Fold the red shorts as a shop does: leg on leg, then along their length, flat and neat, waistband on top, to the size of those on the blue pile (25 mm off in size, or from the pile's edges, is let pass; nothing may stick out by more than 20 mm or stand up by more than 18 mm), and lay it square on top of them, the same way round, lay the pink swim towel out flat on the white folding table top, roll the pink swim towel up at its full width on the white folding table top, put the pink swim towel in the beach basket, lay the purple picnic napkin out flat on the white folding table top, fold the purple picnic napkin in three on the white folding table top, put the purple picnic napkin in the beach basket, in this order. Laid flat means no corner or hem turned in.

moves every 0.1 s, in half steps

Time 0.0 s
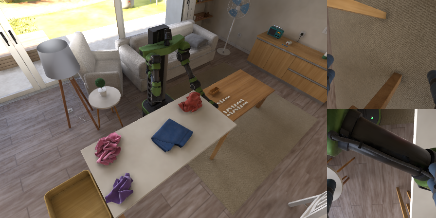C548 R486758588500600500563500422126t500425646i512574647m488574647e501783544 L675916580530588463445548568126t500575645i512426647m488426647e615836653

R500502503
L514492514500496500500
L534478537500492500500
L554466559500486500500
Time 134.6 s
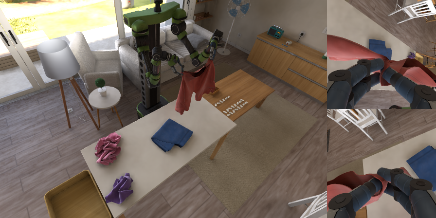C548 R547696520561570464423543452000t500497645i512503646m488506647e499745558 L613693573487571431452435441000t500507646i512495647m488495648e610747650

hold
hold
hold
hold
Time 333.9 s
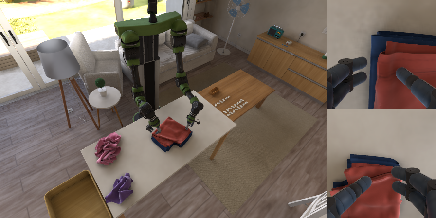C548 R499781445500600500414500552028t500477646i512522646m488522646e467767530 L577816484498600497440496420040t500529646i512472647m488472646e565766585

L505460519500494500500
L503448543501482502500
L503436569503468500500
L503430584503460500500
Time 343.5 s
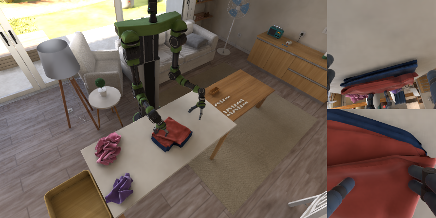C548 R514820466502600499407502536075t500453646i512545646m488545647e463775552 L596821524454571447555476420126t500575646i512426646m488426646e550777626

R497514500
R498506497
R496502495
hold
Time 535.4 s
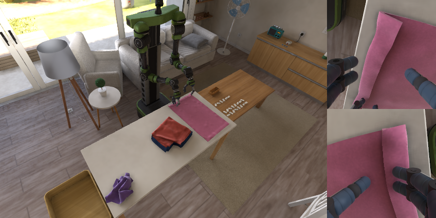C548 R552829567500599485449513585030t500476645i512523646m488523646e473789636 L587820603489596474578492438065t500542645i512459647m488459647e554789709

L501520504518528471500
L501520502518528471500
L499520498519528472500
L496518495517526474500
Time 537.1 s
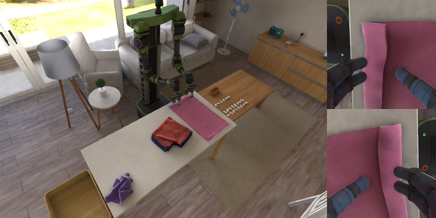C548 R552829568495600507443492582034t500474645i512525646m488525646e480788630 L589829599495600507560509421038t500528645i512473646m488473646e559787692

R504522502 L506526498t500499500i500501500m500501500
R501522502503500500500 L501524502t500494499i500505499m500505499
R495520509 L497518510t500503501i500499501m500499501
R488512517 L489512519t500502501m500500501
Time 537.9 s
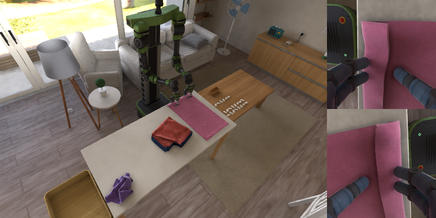C548 R549832572495599509443490582034t500473645i512525646m488525646e476788633 L586832603494600507560510421034t500526645i512475647m488475647e557788697

R481504530 L481506530
R481504528t500501501 L481504528
R486504521t500502500i500499500m500499500 L488504520
Rt500506498i500496499m500496499
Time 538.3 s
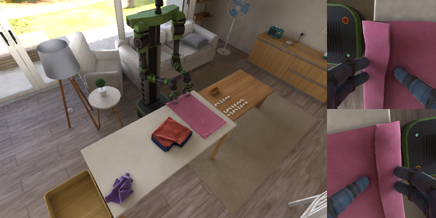C548 R546832577495599509443490582034t500473646i512525646m488525646e472789637 L583832607494600507560510421035t500527646i512475647m488475647e556789701

Rt500501500i500500501m500501501 L501506504
Lt500499500
Rt500498501i500502501m500502501
Rt500498501
Rt500498501
Rt500498501
Lt500499500
R501506502t500498501 L501506502
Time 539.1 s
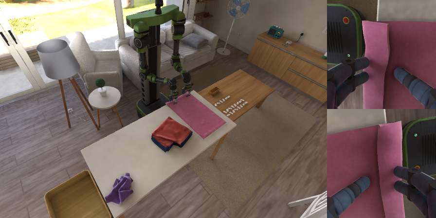C548 R545832578494599509443490582033t500475646i512525647m488525647e471789637 L582832608493600507560510421034t500527646i512475647m488475647e556789702

R498506504t500497500 L500506503
R496506508 L499506506
R496504508498500501500 L499506506500500500500
R498500507495500497500 L499502506496500495500
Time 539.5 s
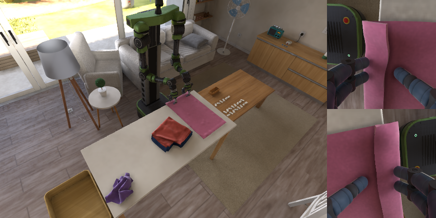C548 R544832579495600508443490582036t500472646i512525647m488525647e470789638 L582832609494600507560509421034t500527646i512475647m488475647e555789703

R498496504491500495500 L500496503492500493500t500498499
R500492503488500491500t500501500 L500492503488500491500
R501490502485500491500t500502500 L501490502487500490500
R502494503 Lt500501500
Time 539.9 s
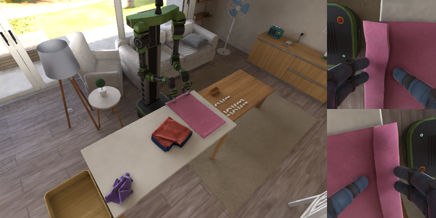C548 R544830579499600502443498582035t500473646i512525647m488525647e466789640 L581830609499600501560502420033t500525645i512475647m488475647e554789706

hold
Rt500501500
hold
hold
R499504506491500495500t500495500i500505500m500506500 L499506506491500495500t500506501i500495500m500494500
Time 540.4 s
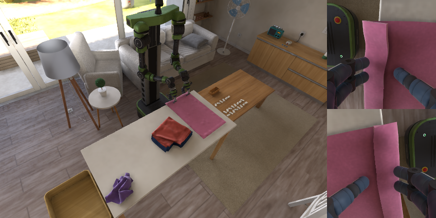C548 R544830579500600500443500582034t500474646i512525647m488525647e465789641 L581830609500600500560500420034t500526645i512475647m488475647e554789708

R496506511482500486500 L496508511482500486500
R491508515474500483500 L492510516472500481500t500505500m500495500
R491508517471500480500 L491508517470500478500
R491510517470500478500 L491508517470500478500
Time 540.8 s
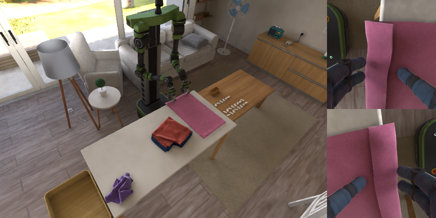C548 R543830580508599488444514581044t500469646i512530647m488530647e457788645 L580831611509599488560485421044t500532645i512470647m488470647e552788717

R491512517470500478500 L491510515470500478500
R493514513470500478500 L494512512471502480500
R496516511471500480500 L495516509471502480500
R499518508471500480500 L498518507471502480500
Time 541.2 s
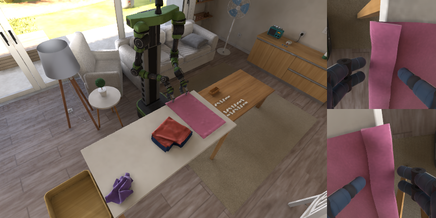C548 R541831582520594472447535577044t500469646i512530647m488531647e446786649 L579832612521594472557465425045t500532645i512470647m488470647e552787729

R501520507471500480500 L499520506473500478500
R501522507471498482500 L501520504473500478500
R502520506472498481500 L501520502474500480500
R507516499480498488500 L508514494479500486500
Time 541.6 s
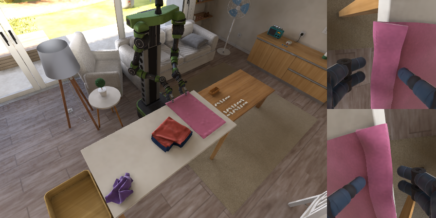C548 R541834582530585457452552570044t500469646i512530647m488531647e439784650 L578834613531585459552448432045t500532645i512470647m488470647e553785735

R512508493 L513508487
R513504490
R509502493499500498500 L511502491
R505504496 L508502497
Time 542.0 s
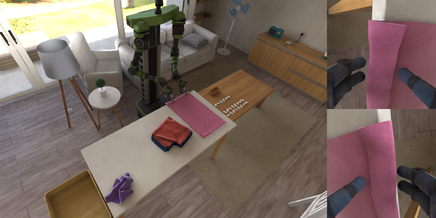C548 R542834581533582453453557567044t500469646i512530647m488531647e439784650 L579835611534582454550443435045t500532645i512470647m488470647e553785735

hold
R503504500
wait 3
R502504503
hold
hold
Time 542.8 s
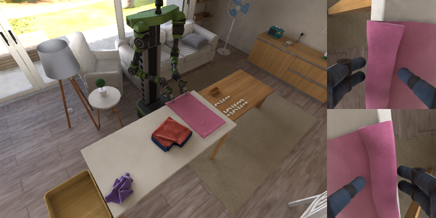C548 R542834581533582453453557567044t500469646i512530647m488531647e439784650 L580834611534582454550443435045t500532645i512470647m488470647e553785735

R504504502
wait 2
Rt500505500i500494500m500494500 Lt500492500i500505500m500506500
Lt500489500
Rt500505500 Lt500493500i500505500
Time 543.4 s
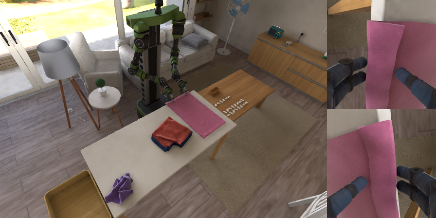C548 R542834581533582453453557567038t500472646i512527647m488527647e439784650 L580834611534582454550443435036t500526645i512473647m488473647e553785735

Rt500505500i500494500m500494500 Lt500495500i500505500m500506500
Rt500505500m500494500 Li500505500m500505500
Rt500503499i500497499m500497499 Lt500497499i500503499m500503499
Rt500508497i500493498m500493498 Lt500491497i500507498m500507498
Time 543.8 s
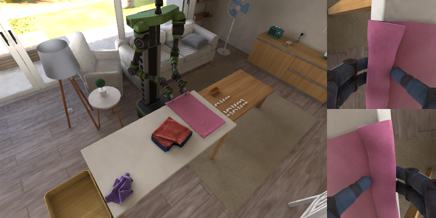C548 R542834581533582453453557567027t500477646i512521647m488521647e439784649 L580834611534582454550443435026t500521645i512478647m488479647e553785735

Rt500513496i500489497m500490497 Lt500485495i500510497m500510497
Rt500513496m500490497 Lt500488496
Rt500508498i500493498 Lt500493498
Rt500501501i500498500m500497500 Lt500500501i500502500m500502500
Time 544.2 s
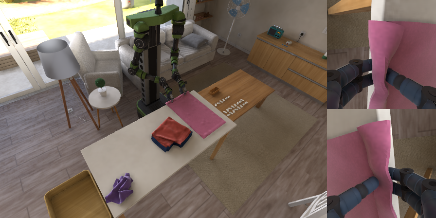C548 R542834581533582453453557567009t500488642i512513645m488515645e439784650 L580834611534582454550443435005t500509641i512487644m488487644e553785735

Rt500498502i500499501m500499501 Lt500502502i500499501m500499501
Lt500503502
Rt500498501i500499500 Lt500503502i500498501m500498501
Ri500499500 Lt500503502i500498501
Rt500498501 Lm500498501
Ri500500501m500499500 Lt500502501
Rt500498501 Li500499501
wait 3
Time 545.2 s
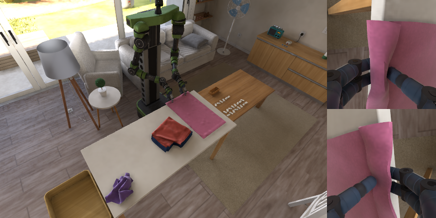C548 R542834581533582453453557567013t500484645i512515647m488515646e439784650 L580834611534582454550443435013t500514645i512484646m488485646e553785735

R504502499508500507500 L506500498509500505500
R504500499517500512500 L506498498516500510500
R504496499522500515500 L506496498522500515500
R504496499525500519500 L504496499525502519500
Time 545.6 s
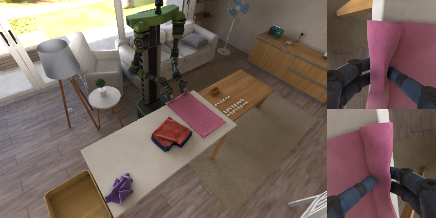C548 R542833581528587460450549572014t500484645i512514647m488515646e441784650 L580834611530587461553451431013t500514645i512484646m488484646e553786733

R504496502525500519500 L504494499526502520500
R504496502526500520500 L503494498526502520500
R506496501526500517500 L504494499525500519500
R507496499526500517500 L505494496525500519500
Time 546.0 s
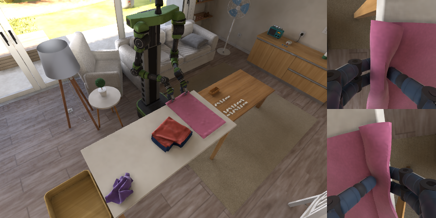C548 R542833581520594471447535577013t500484645i512514647m488515646e446786649 L580833611521594472556465425013t500514645i512484646m488484646e552787727

R507494499526498517500 L505494496525500519500
R506494498526498520500 L506494495526502520500
R506494498526498520500 L506494495526502520500
R506494498525500519500 L506496495523500520500
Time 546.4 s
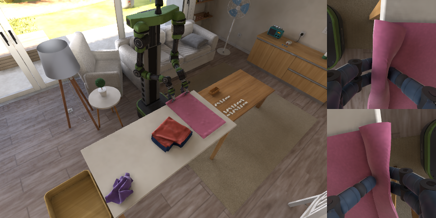C548 R542831581511598485444518581013t500484645i512514647m488515646e454788647 L580832611511598485559482421013t500514645i512484646m488484646e552788720

R507498499518500514500 L506498495517500515500
L504500499
R504502502
hold
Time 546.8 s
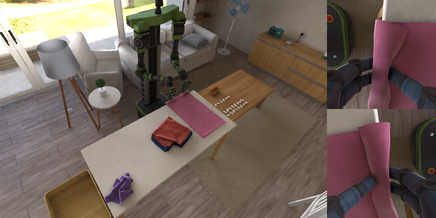C548 R542831581505600493443509582013t500484645i512514647m488515646e459788644 L580831611505600492560491420013t500514645i512484646m488484646e553789715

R503502500
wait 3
R504504499
hold
hold
R503502500
hold
hold
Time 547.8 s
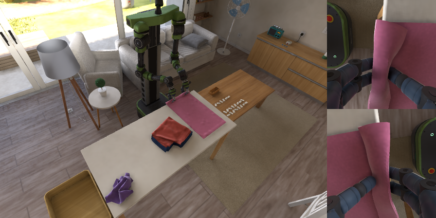C548 R542831581505600493443509582013t500484645i512514647m488515646e459788644 L580831611505600492560491420013t500514645i512484646m488484646e553789715

R506500498509500505500t500503500i500498499m500498500 L508500497509500505500t500498499i500502499m500502499
R506498495516500510500t500507497i500494497m500495498 L509498495516500510500t500493498i500505498m500505499
R508496494517500512500t500512495i500491496m500491497 L509496493517500512500t500489496i500509497m500508498
R506498495514500512500t500511495i500491497m500491497 L508498494514500512500t500490496m500508497
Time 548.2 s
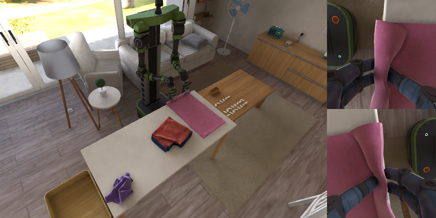C548 R543830580501600499443502582005t500488643i512510645m488511645e463789642 L580830610501600498560498420004t500509643i512488645m488488645e553789710

R506500498513500510500i500494498 L506498495513500510500t500492497i500507498m500507498
R506500498512500509500t500508497 L506500498512500509500
hold
L504502499t500493497i500506498m500507498
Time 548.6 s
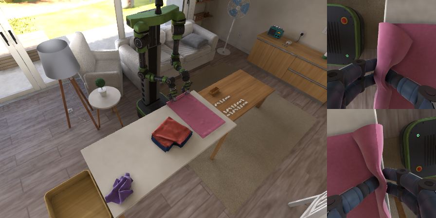C548 R543829580497600505443494582003t500489643i512509645m488510645e467789640 L581830610496600505560506420001t500507643i512489645m488489645e555789705

Ri500494498
hold
hold
R506502495505500503500 L506502495504500505500i500506498
